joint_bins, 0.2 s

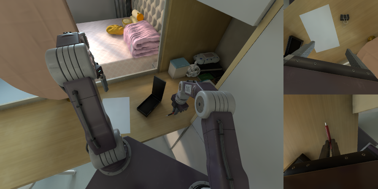R joints -24 59 74 1 46 -115, 490 8 36, 0 1 -100, -65 -76 -1, 9. L joints 47 21 91 0 68 -47, 319 465 257, 0 0 -100, 0 100 0, 110. Torso joints 618. Camera 11 34 763, 56 27 -78, 43 -90 0

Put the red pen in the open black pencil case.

122 121 125 132 137 179 1 128 128 128 128 128 128 255 128
